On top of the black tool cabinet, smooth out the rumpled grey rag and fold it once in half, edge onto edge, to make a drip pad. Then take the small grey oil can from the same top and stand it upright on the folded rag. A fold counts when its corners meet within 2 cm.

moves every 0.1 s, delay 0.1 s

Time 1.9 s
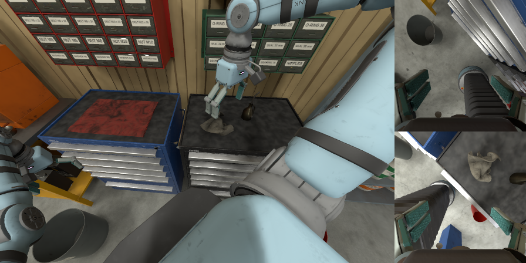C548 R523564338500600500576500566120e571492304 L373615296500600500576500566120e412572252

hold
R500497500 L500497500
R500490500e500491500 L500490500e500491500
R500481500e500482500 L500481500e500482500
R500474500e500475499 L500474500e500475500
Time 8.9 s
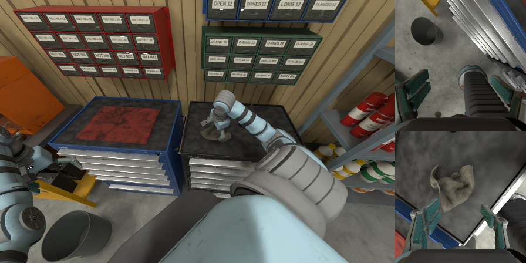C548 R524620360502597525535523409077e570590319 L373615296500600500576500566120e412572252

R505512502491515503500
R506513502491516503486
R504512502492515503500
R503513502492515503500
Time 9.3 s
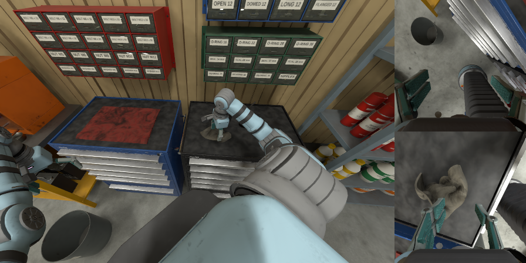C548 R526625361502599513516512402059e569591320 L373615296500600500576500566120e412572252

R502517501492509502500
R502521500493503500500
R502523500
R501523500
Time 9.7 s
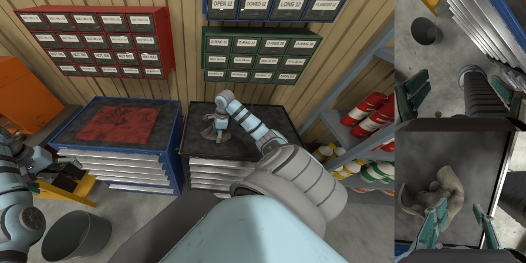C548 R527633362500600500502500400056e566592320 L373615296500600500576500566120e412572252

R501515500501500500500
hold
hold
hold
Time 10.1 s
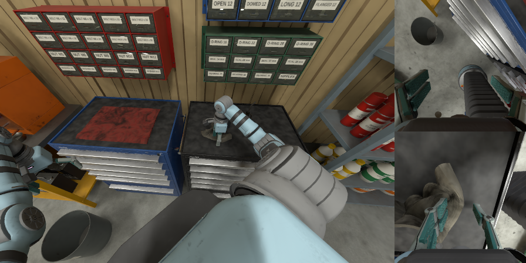C548 R527639362500600500502500400056e565595318 L373615297500600500576500566120e412572252

hold
hold
hold
hold
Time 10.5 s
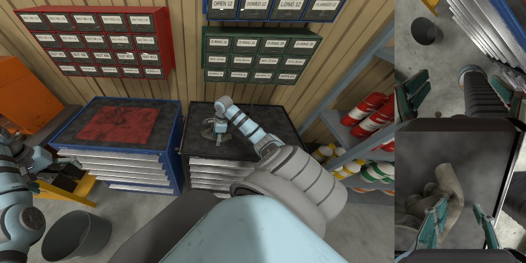C548 R527639362500600500502500400056e565595318 L373615296500600500576500566120e412572252

hold
R500502500
R499504500
R499505500
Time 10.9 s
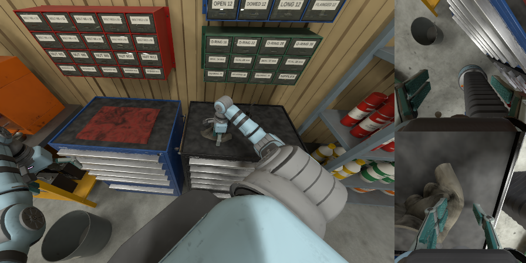C548 R527639362500600500502500400056e565595318 L373615297500600500576500566120e412572252

R500505500
R500505500
R500500500
hold
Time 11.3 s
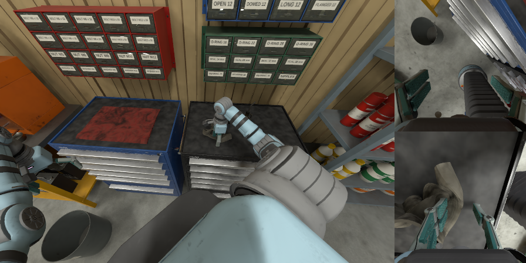C548 R527640363501600501502501400056e565596318 L373615297500600500576500566120e412572253

R500500500
hold
hold
hold
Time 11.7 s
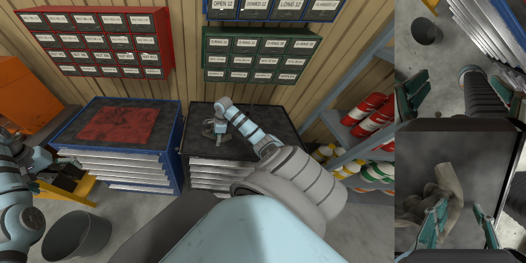C548 R527640362501600500502500400056e565596317 L373615296500600500576500566120e412572252

hold
hold
hold
hold
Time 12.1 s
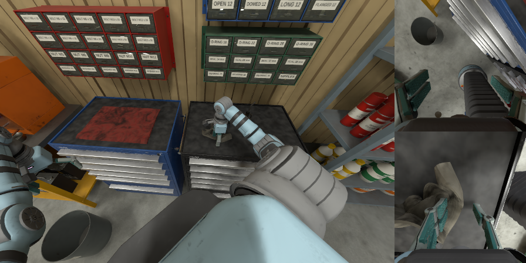C548 R527640362501600500502500400056e565596318 L373615297500600500576500566120e412572252

hold
hold
hold
hold
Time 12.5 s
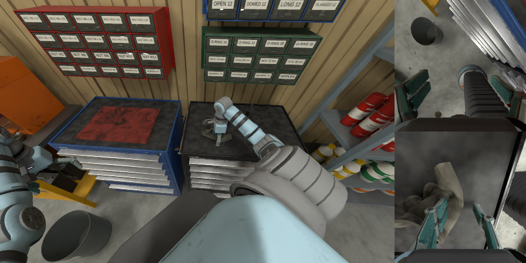C548 R527640362501600500502500400056e565596318 L373615297500600500576500566120e412572252

hold
R500503500507500500496
R500505500512500501485
R500503502510500501500
R500501504504500501481
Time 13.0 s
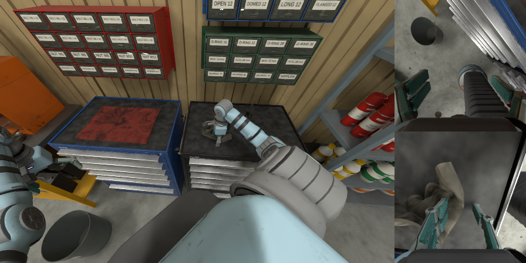C548 R527641362500599511502511401042e569596315 L374615297500600500576500566120e412572252

R500501506
R500502507500500500486
R500502507499500500500
R500501507498500500490
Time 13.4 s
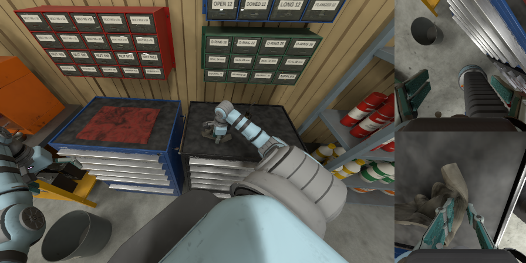C548 R527641365500599513501513401020e568596316 L373615297500600500576500566120e412572252

R500501507497500500490
R500502507496500500493
R500502505497500500495
hold
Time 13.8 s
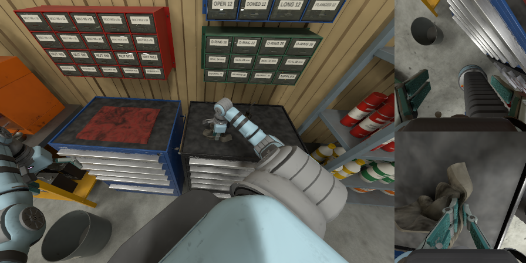C548 R527641368500600509502509400006e564596318 L373615297500600500576500566120e412572253

hold
hold
R504485503502499501500
R507468507504498501500
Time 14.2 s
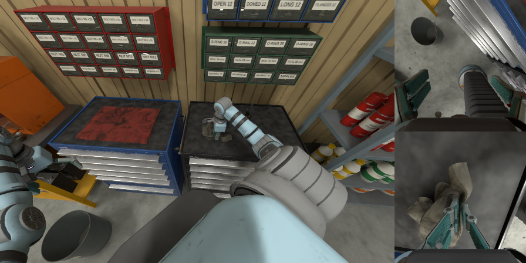C548 R527641368500600508502508400006e564596318 L373615297500600500576500566120e412572253

R510458508505498501500
R510457508504499500500
R510457507504499500500
R509458508505499500500
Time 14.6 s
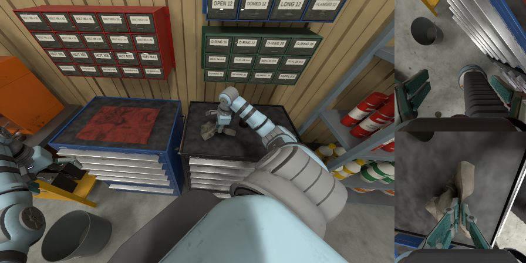C548 R531624371499599515504515401005e573583322 L373615296500600500576500566120e412572252

R506461512506499500500
R503464517507499500500
R500468522511499500500
R497471527516499500500
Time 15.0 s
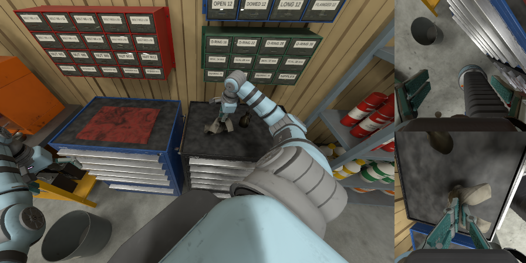C548 R533608377498597524505524403005e574576326 L373615297500600500576500566120e412572252

R493474531519499501500
R490476534519499502500
R490477535519499501500
R490478534519499501500
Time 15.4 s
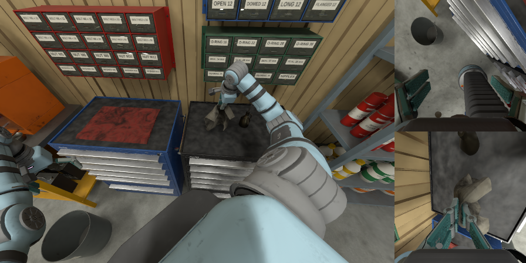C548 R530598389496589546506546411005e570577328 L373615297500600500576500566120e412572252

R493485522513500501500
hold
R500498501503500500500
hold
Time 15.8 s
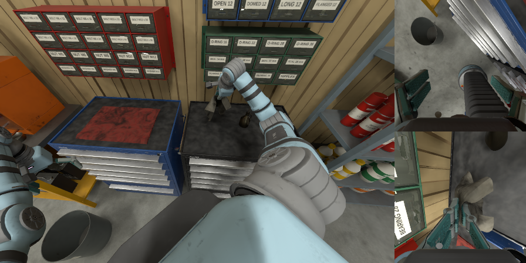C548 R528593396496582557505557418005e568578329 L374615296500600500576500566120e412572252

hold
hold
hold
hold
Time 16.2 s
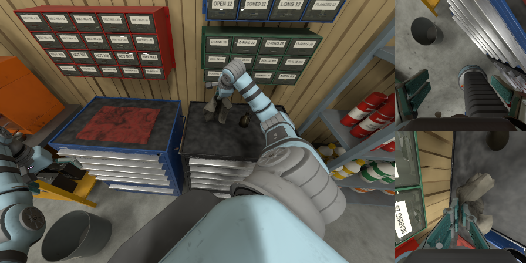C548 R528593397495581558505559419005e568578328 L373615297500600500576500566120e412572252

hold
hold
hold
hold
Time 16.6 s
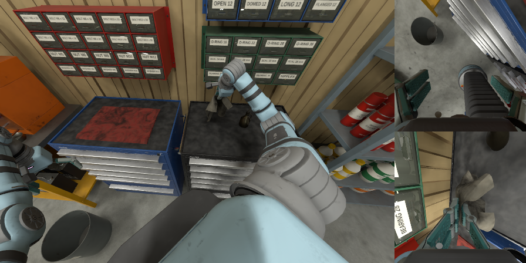C548 R528593397496581558505559419005e568578328 L373615296500600500576500566120e412572252

hold
hold
hold
hold
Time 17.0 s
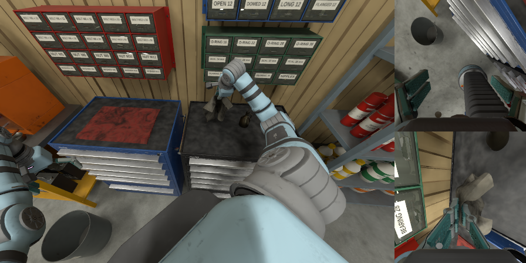C548 R528593397496581558505559419005e568578328 L373615296500600500576500566120e412572252

hold
hold
hold
hold
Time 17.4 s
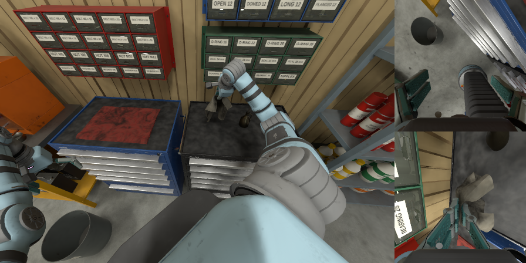C548 R528593397496581558505559419005e568578328 L373615296500600500576500566120e412572252

hold
hold
hold
hold
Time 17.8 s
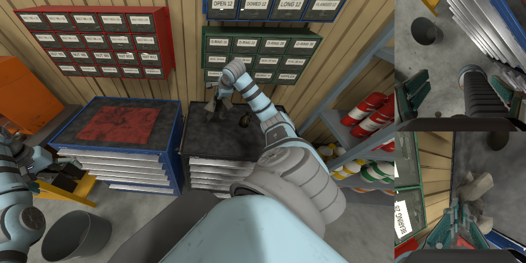C548 R528593397496581558505559419005e568578328 L373615296500600500576500566120e412572252

hold
hold
hold
hold
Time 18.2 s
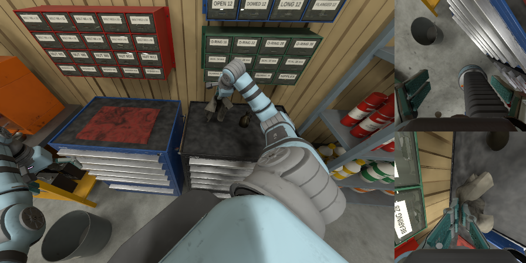C548 R528593397496581558505559419005e568578328 L373615296500600500576500566120e412572252

hold
hold
hold
hold
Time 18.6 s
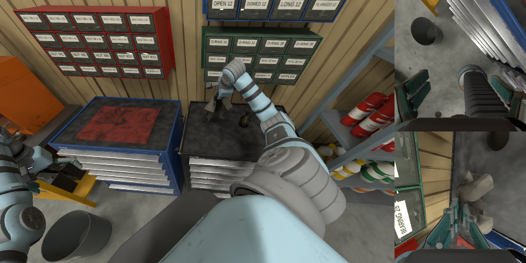C548 R528593397496581558505559419005e568578328 L373615296500600500576500566120e412572252

hold
hold
hold
hold
